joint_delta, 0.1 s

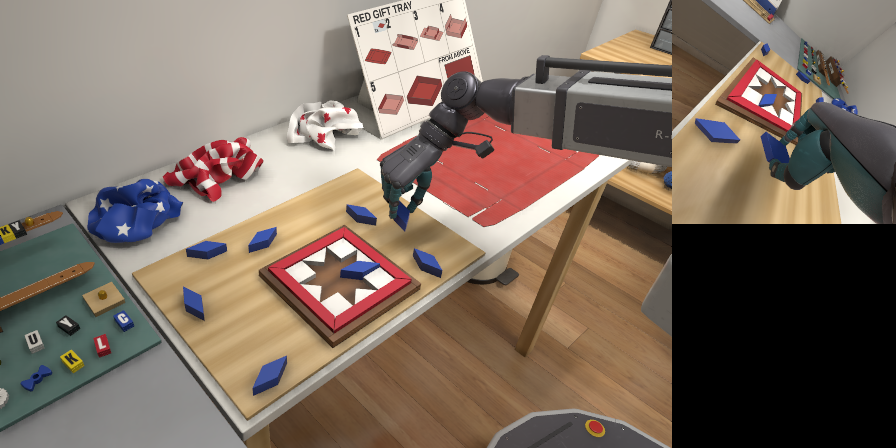R joints -20 77 50 38 -66 -82, 524 287 879, 1 0 -100, 1 100 0, 7, tips 15 28 122, 15 67 123, 7 33 73, -8 29 66, -17 31 59. Torso joints 701. Base. Camera -87 800 1492, 66 -40 -64, -49 -87 4

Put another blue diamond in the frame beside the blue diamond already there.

R404503480418654749493t501507498i501494499m500500500r500500498l501500501 B500500500
